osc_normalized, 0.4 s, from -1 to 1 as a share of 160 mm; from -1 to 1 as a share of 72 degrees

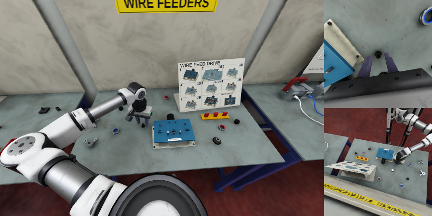R 669 75 39, -1 0 -100, 30 95 -1, 38. Base. Head -4 47. Camera 250 -5 596, 68 -5 -73, -7 -100 0

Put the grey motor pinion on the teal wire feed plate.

[0.002, 0.003, -0.066, 0.000, 0.000, 0.000, 0.32, 0.000, 0.000, 0.000, 0.000, 0.000]
